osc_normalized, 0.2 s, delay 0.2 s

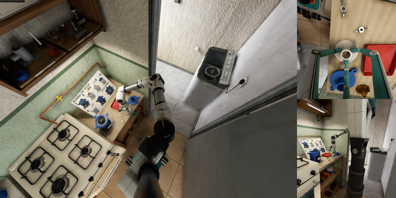R 493 -270 821, 0 0 -100, 98 -21 0, 31, tips 0 -22 198, 17 10 198, -20 12 199. Base. Camera 17 -60 1986, 28 -36 -89, -78 -62 0

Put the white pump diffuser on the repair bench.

[-0.004, -0.004, -0.014, 0.000, 0.000, 0.000, 0.82, 0.000, 0.000, 0.000, 0.000, 0.000, 0.000, 0.000, 0.000, 0.000, 0.000, 0.000, 0.000]
